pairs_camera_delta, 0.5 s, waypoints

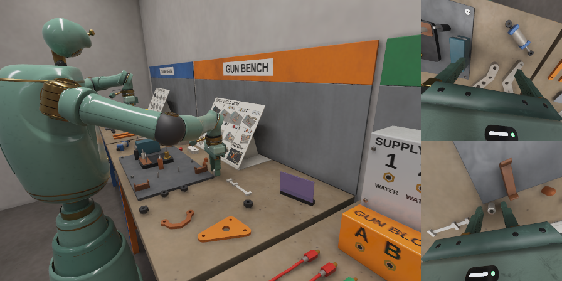R 19 125 964, 5 95 30, -36 -26 89, 40. L -437 -126 1285, 6 95 30, -48 -24 85, 110. Base. Camera 1287, -6 -95 -30

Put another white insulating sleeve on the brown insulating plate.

R: position x=+0 y=+6 z=+2 rotation rx=+0.1 ry=+0.0 rz=-0.1 grip=-40 | L: position x=+0 y=+0 z=+0 | base forward=+0 left=+0 turn_left=+0.0
